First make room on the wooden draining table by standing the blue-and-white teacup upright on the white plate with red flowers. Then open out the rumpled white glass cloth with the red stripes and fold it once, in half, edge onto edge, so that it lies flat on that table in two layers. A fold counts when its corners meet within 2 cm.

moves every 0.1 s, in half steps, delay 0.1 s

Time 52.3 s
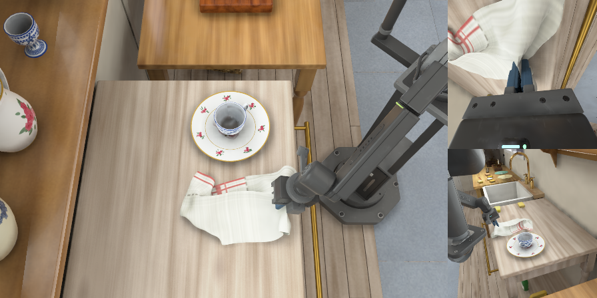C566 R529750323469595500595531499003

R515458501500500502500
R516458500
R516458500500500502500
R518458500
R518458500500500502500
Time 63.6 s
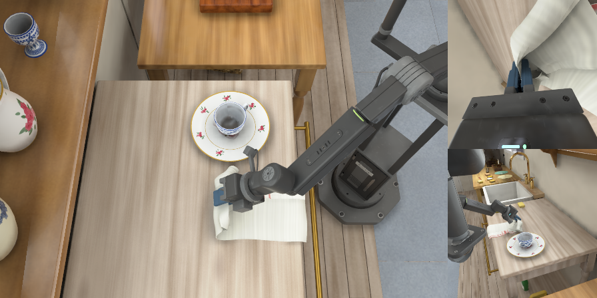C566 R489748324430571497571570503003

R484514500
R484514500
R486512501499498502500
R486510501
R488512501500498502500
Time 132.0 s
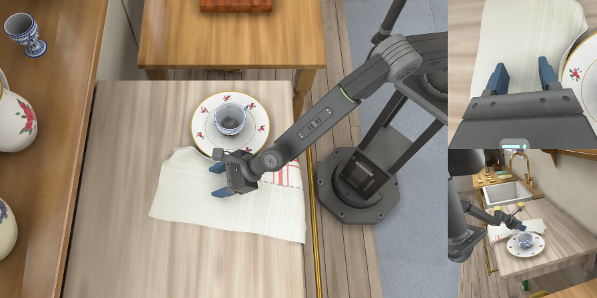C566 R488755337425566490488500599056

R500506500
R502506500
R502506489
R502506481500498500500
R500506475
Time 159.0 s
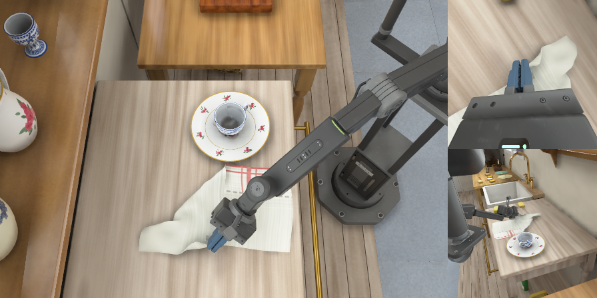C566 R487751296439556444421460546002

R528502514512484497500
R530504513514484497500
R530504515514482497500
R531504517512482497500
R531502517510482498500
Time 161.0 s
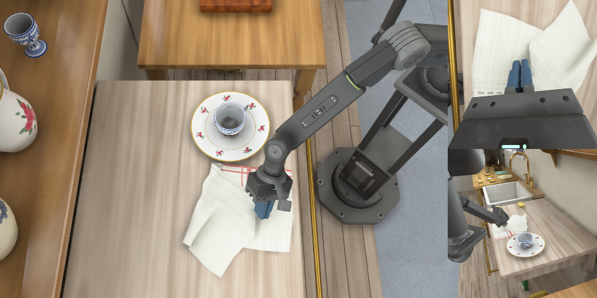C566 R519754317484579440411462474002

R525500527503480497500
R524502523501482498500
R514502515
R506500507500496500500
hold
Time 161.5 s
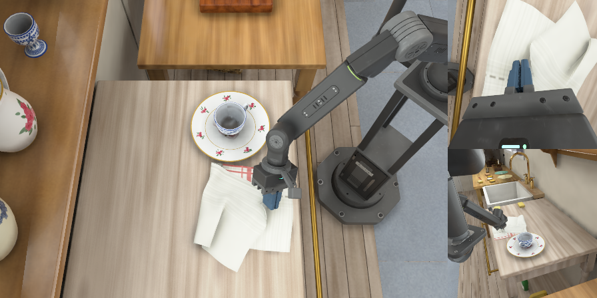C566 R523754322492579440414464463002

hold
hold
R506500507501498498500
R514500515501494496500
R517500521499492496500
R517500521499492496500
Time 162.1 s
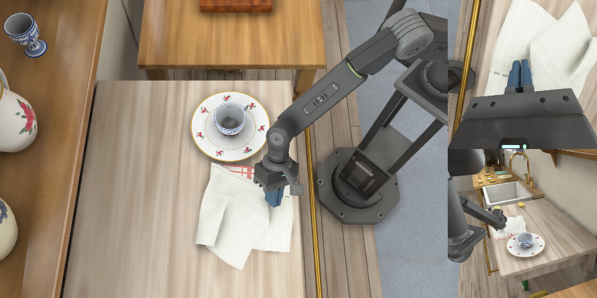C566 R525754324496580440415465460002

R515500521499494496500
R513500520499494496500
R513502520499494496500
R513502520499494496500
R513504520497494497500
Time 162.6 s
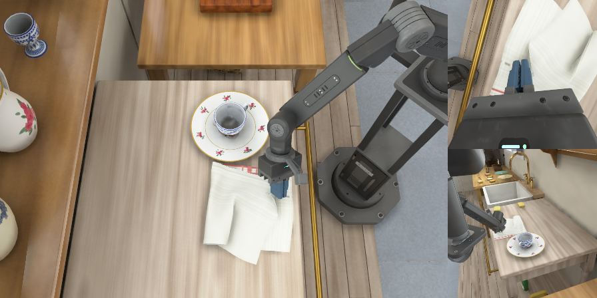C566 R529754330502579439416468456002

R511504518497494497500
R509502519497494497500
R509502519497494495500
R509502519497494495500
R509502519497496497500
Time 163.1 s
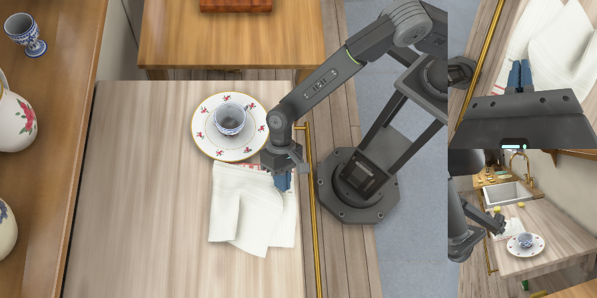C566 R532755335508577437418469452002

R507500519496496499500
R504498517496496499500
R501500512498496499500
R501500504500498498500
hold
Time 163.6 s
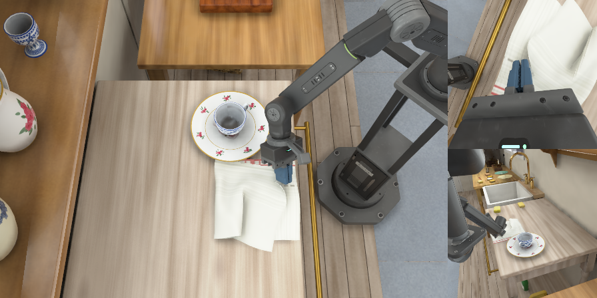C566 R533755339511575435419469450002

hold
R506494499500500502500
R512488497
R514486497502500501500
R514488497502498501500
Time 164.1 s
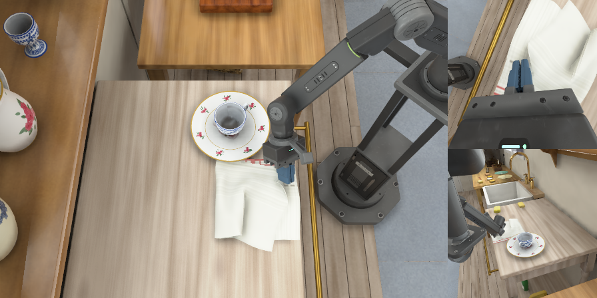C566 R535753338511575435419469450002

R516494496502498501500
R516498496
R514502497504500499500
R514506499
R516508498503498497500
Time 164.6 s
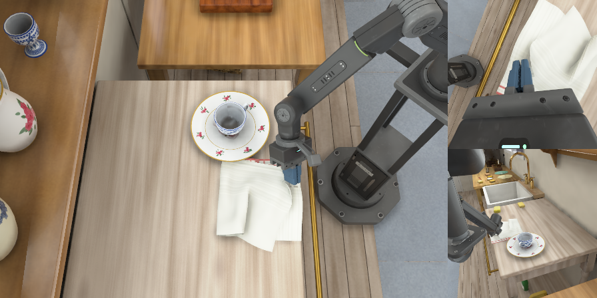C566 R538752337511577437419470449002

R518510498505498497500
R518510498505498497500
R516510498506498499500
R508506500
hold
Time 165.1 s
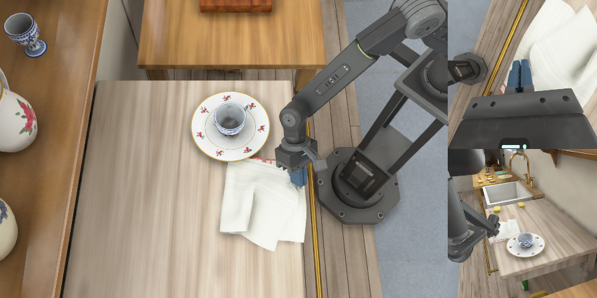C566 R543755337513579441420473446002

hold
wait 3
R500500500500500500518
hold
hold
hold
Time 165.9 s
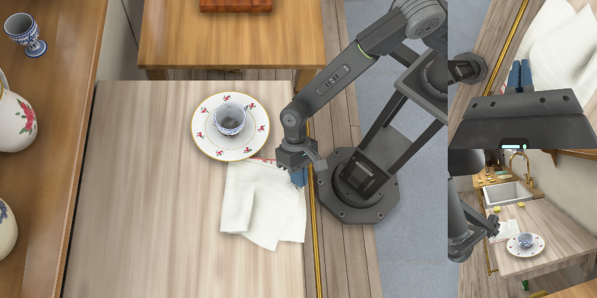C566 R543755337513580441420473446002

hold
hold
hold
hold
R500496500500500500506
R499488502500502502500
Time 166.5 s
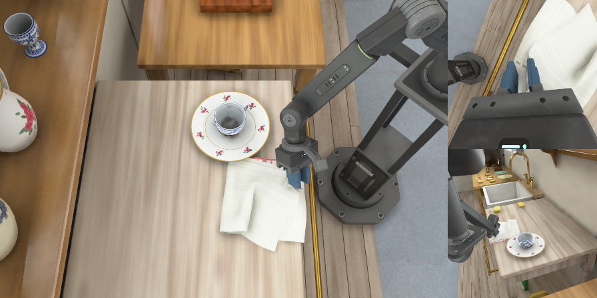C566 R543755337513580441420474446020

R499480502499502504500
R497478503499504504500
R497476503499504504500
R497478505499502504500
R497478505499502506500
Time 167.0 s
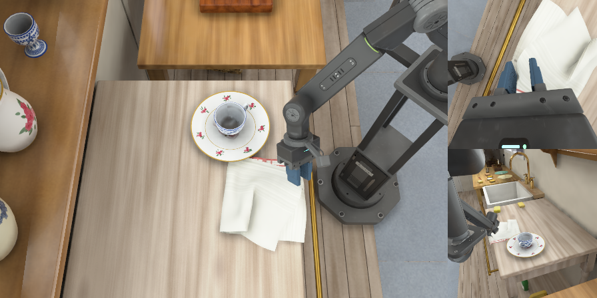C566 R542749338509580440419470449026

R497478505499502506500
R499480502499502504500
hold
hold
hold
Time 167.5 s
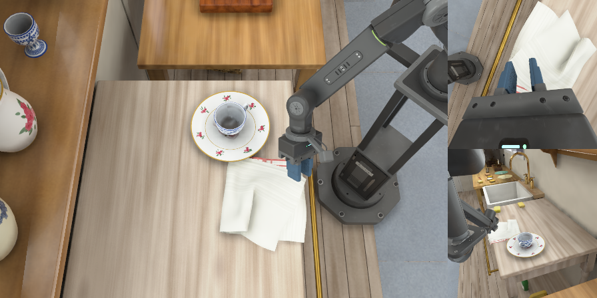C566 R542745338505579440420467450026

R494496483503504495503
R490490465506510492500
R488490458506512490500
R486492458506514490500
R484494459506514490500
R483494457506514490500
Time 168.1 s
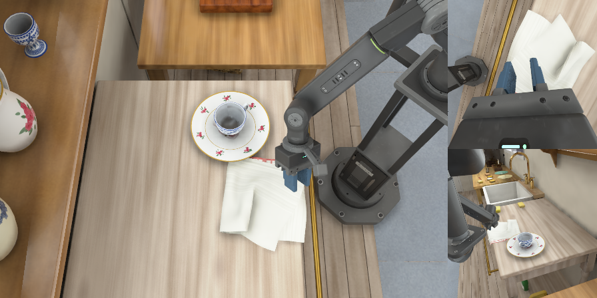C566 R539743331506582443414475456029

R483496457506514490500
R483496457504516493500
R482498459504516493500
R480498460504518493500
R478498460504518493500
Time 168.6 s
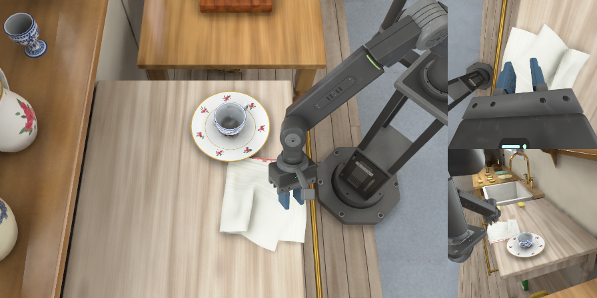C566 R534742319505584446407484467029

R478502458504518493500
R480504458504520493500
R480506458504520493500
R478510458504520493500
R478516460504522493500
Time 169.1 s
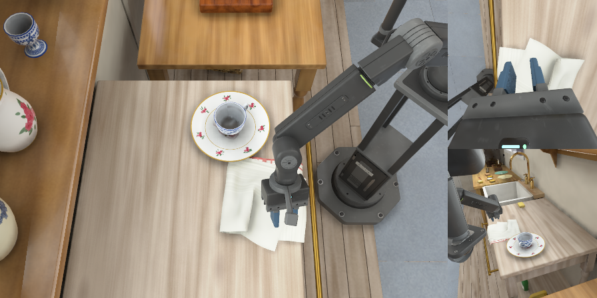C566 R529743308502586449402492483029

R480518462502524493500
R480520460502524493500
R478522462502524493500
R481522465503522495500
R489514478501514498500
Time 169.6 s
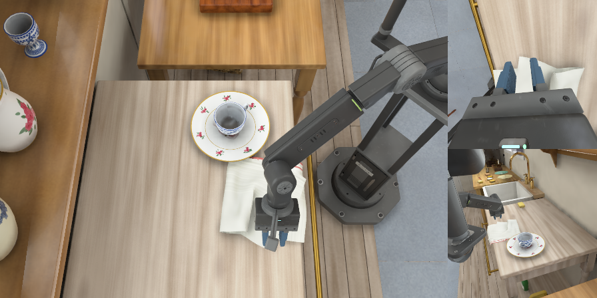C566 R523748298497588453400499504029

hold
hold
hold
hold
R498504500500502500503
R498510500
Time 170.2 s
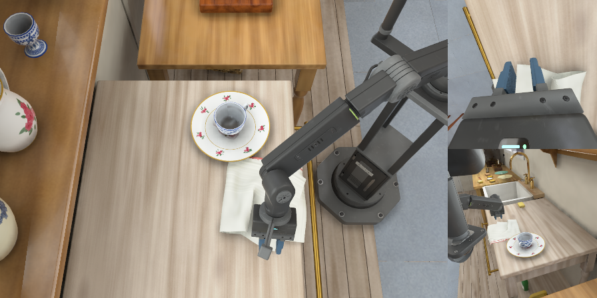C566 R522750295495588453401500510029

R497516503498502500500
R497516503498502500500
R497518503498504500500
R499520502
R499520502500504500500
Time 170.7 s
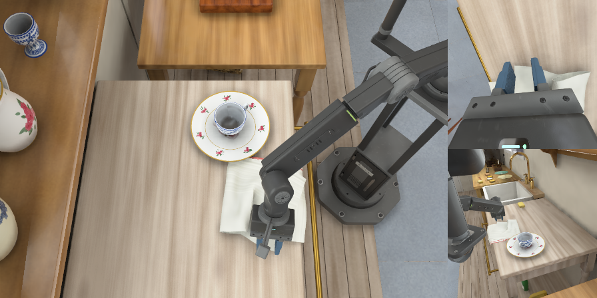C566 R521754296494588452401500513032

R497518503
R497516503500502500500
R499512502498502500500
R500506500
hold
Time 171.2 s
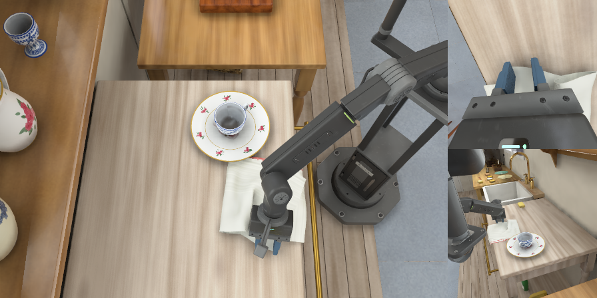C566 R520757296492587452401500515032

hold
R500504500500500500490
R500504500500500500490
R500504500500500500490
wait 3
R500506500502500500490
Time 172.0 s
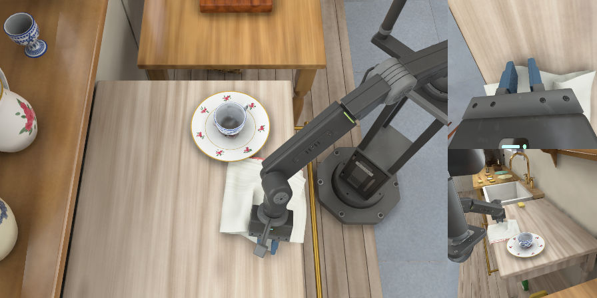C566 R520757296492587452401500515023

R502506500502500500490
R502504500
hold
R502504500500500498493
R502504500500500498494
hold
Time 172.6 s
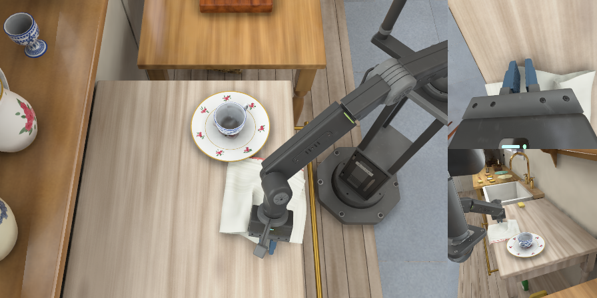C566 R520757296492587452401500516013

hold
hold
R502504500500500500503
R502504500500500500495
hold
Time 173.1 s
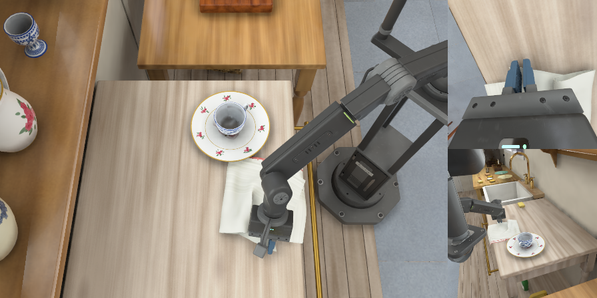C566 R520757296492587452401500516008

hold
hold
hold
hold
R500504500
hold
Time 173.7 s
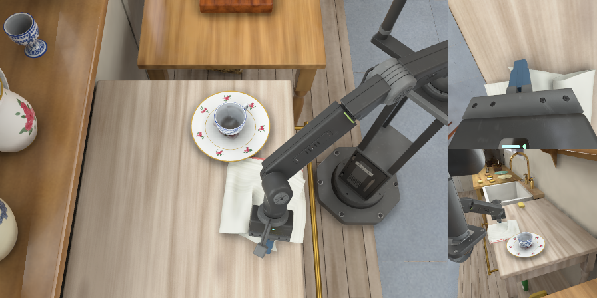C566 R520757296492587452401500516000

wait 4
R498498499500504500514
R495494497500508500530
R491490496500514500500
R486492495500518500540
R491496496500514500540
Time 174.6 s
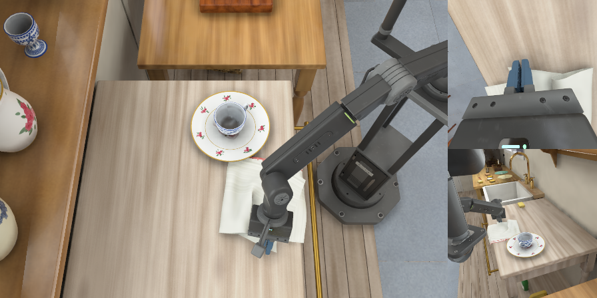C566 R519756296490587453402500521008

hold
hold
hold
hold
hold
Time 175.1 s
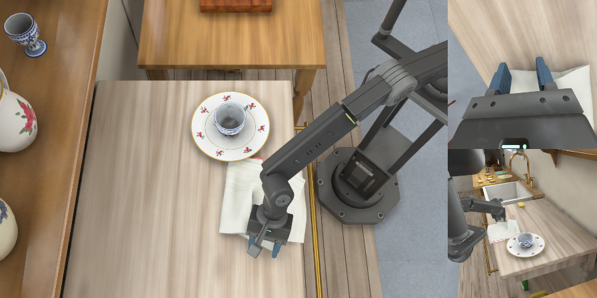C566 R518756295487587453404500527048

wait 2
R500504500
R500508500
R500510500
R498510500
hold
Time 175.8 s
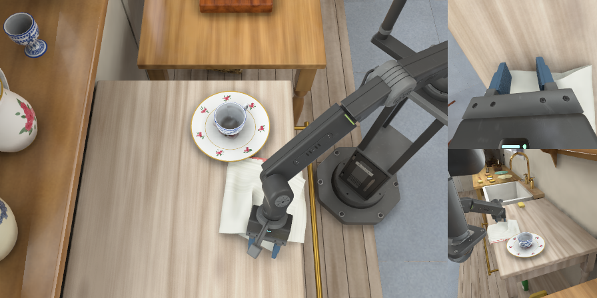C566 R518757295487587453404500527048

R500504500500500500493
R504504501
R506504501500500500490
R506504499
R506504499502500500490
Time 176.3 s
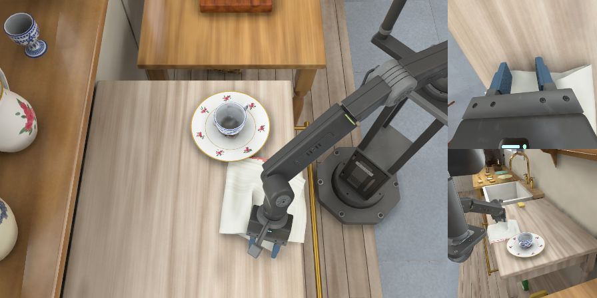C566 R518757295486587453404500527041

R506504499502500500492
R508504498500500498490
R508504498
R508504498500500500496
R508504498
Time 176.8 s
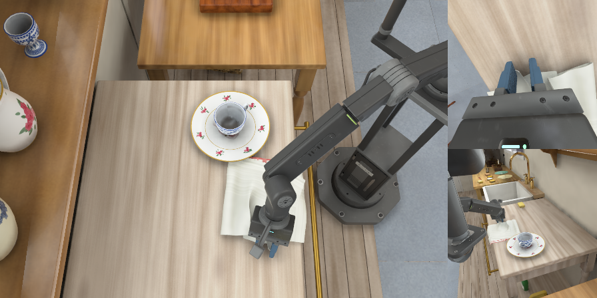C566 R519757295487587453404500528022

R508504498500500500494
R508504498
R508504498501500498494
R508504498
R508504498500500500497
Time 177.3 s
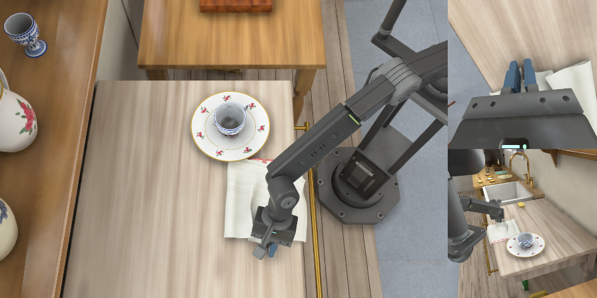C566 R521757295486587454404500528011

R510504498
R508504498500498498497
R508504498
R506504499500500500504
R506504499
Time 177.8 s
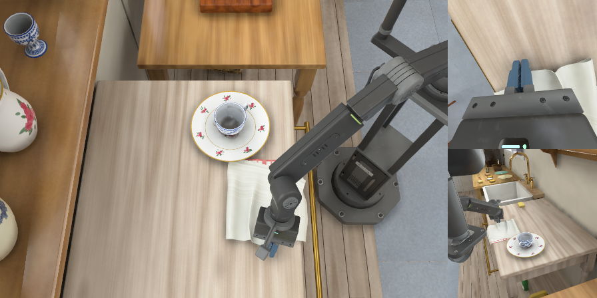C566 R522757294487587453404500527002

hold
hold
R502504500500500498495
hold
hold
hold
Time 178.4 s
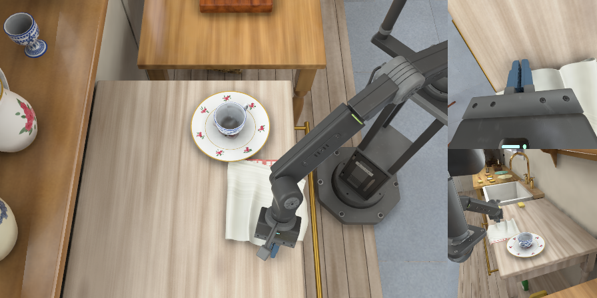C566 R523757294486587453404500527003

hold
hold
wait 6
R502498501
R503490503500498500500
R503484505
